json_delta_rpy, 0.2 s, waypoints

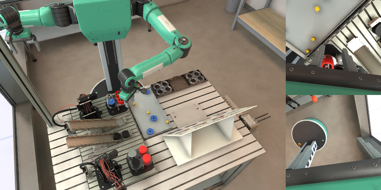R 295 -449 1169, -1 -1 -100, 0 -100 1, 110. L 604 52 943, 0 0 -100, 72 -69 -1, 41. Base. Camera 1331 -14 1926, -61 12 -78, 21 98 -1

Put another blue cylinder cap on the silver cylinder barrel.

{"right": {"position": {"x": 0.2, "y": -0.2, "z": -0.2}}, "left": {"position": {"x": 19.5, "y": 44.4, "z": -22.1}, "grip": 0.44}}
